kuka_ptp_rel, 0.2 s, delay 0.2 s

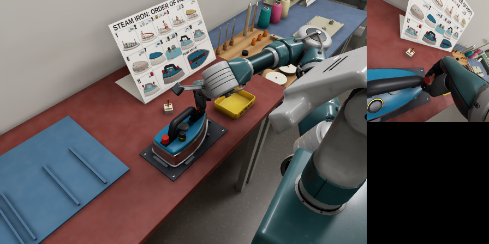R joints 110 67 -97 137 -112 106 -72, 420 -245 104, 0 -1 -100, 72 -69 1, 8, tips 15 31 124, 15 62 126, 7 45 62, -10 42 56, -22 42 51. Torso joints 555. Base. Camera 113 308 707, 38 -57 -72, -83 -56 0

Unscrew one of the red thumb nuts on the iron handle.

PTP_REL {A1 -0.57, A2 5.28, A3 1.19, A4 0.30, A5 0.90, A6 -9.13, A7 -15.46}
GRIP(0.0)
SET_thumb({thumb_x -0.7, thumb_y -2.0, thumb_z 0.7})
SET_index({index_x -0.3, index_y 1.6, index_z 0.0})
SET_middle({middle_x -1.0, middle_y 0.0, middle_z 1.6})
SET_ring({ring_x -0.1, ring_y 0.0, ring_z 1.0})
SET_little({little_x -0.3, little_y 0.0, little_z 1.1})
